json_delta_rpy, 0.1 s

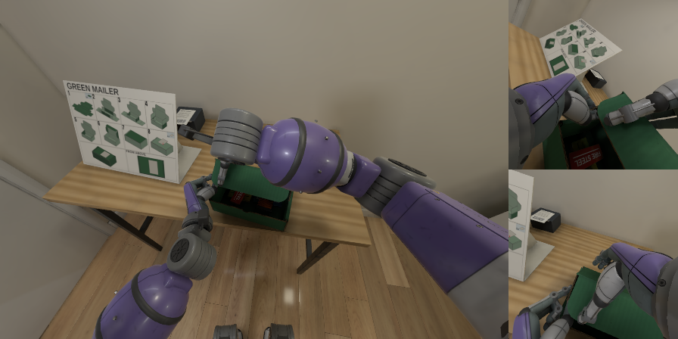R 475 70 960, 5 31 -95, 96 -29 -5, 96, tips 11 -15 120, 21 99 125, 4 99 125, -12 99 121. L 464 111 915, 83 -49 -26, -51 -86 0, 0, tips 17 -40 124, 16 -52 126, 6 -45 62, -10 -43 56. Base. Head 0 50. Camera 164 0 1308, 64 0 -76, 0 -100 0

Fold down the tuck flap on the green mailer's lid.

{"right": {"position": {"x": 0.8, "y": -0.1, "z": 0.2}, "rotation": {"roll": -0.5, "pitch": 0.2, "yaw": 0.0}, "grip": 0.96}, "left": {"position": {"x": -0.6, "y": 0.1, "z": -1.1}}}
